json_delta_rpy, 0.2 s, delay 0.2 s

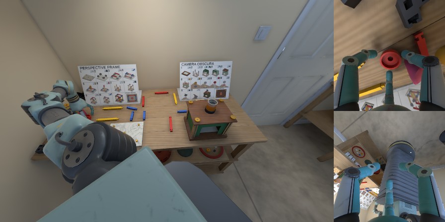R 336 -426 323, 0 29 -96, -100 0 0, 49, tips 0 -33 147, 28 16 147, -28 16 146. L -19 826 28, 0 0 -100, -82 57 0, 64, tips 0 40 146, 34 -20 147, -35 -20 147. Base. Head 50 45. Camera 74 64 607, 45 54 -71, 77 -64 0

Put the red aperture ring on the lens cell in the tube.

{"left": {"position": {"x": 0.6, "y": 0.4, "z": -0.5}}}
